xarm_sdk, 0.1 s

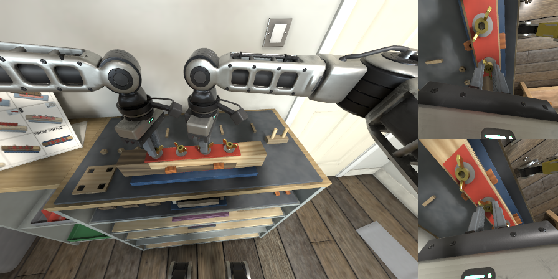R 397 11 121, 1 0 -100, -97 26 -1, 18. L 385 155 121, 1 0 -100, -96 27 -1, 18. Base. Head 0 45. Camera 122 0 421, 71 0 -71, 0 -100 0
right.set_servo_cartesian([397.4, 10.9, 120.6, -179.6, 0.0, -105.0])
right.set_gripper_position(141)
left.set_servo_cartesian([384.6, 155.0, 121.1, -179.6, 0.0, -105.5])
left.set_gripper_position(141)
base.move(0.0, 0.0, 0.0)
head.move(-0.1, 45.0)

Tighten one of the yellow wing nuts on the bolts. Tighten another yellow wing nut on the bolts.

right.set_servo_cartesian([396.4, 10.9, 120.6, -179.6, 0.0, -135.5])
right.set_gripper_position(0)
left.set_servo_cartesian([383.7, 155.0, 121.1, -180.1, -0.3, -135.5])
left.set_gripper_position(0)
base.move(-0.1, 0.0, 0.0)
